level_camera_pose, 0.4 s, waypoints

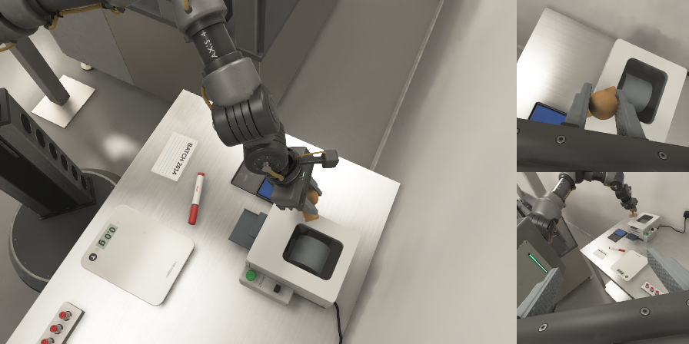R -678 403 75, 81 35 47, 49 4 -87, 110. L 123 757 279, 50 86 -14, -27 0 -96, 30. Camera 947, 1 91 41, 100 -2 0
R330601269581535547549504413110 L531689320550586486473500404030

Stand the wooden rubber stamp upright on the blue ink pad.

L519692343540586468438500422020
